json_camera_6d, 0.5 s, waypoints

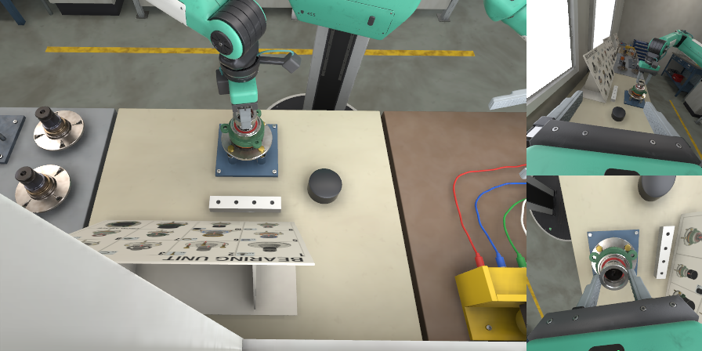R -39 -132 703, 1 46 89, 13 88 -46, 49. L 371 -59 495, -97 17 18, -8 -90 43, 110. Camera 717, 0 -46 -89
{"right": {"position": [-0.039, -0.132, 0.703], "rotation": [0.992, -0.117, 0.054, 0.128, 0.881, -0.455], "gripper": 0.049}, "left": {"position": [0.371, -0.059, 0.495], "rotation": [-0.237, -0.402, -0.884, -0.082, -0.899, 0.431], "gripper": 0.110}}

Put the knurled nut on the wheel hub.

{"right": {"position": [-0.039, -0.124, 0.719], "rotation": [0.992, -0.117, 0.053, 0.128, 0.881, -0.455], "gripper": 0.038}, "left": {"position": [0.371, -0.059, 0.495], "rotation": [-0.237, -0.404, -0.884, -0.083, -0.898, 0.432], "gripper": 0.110}}
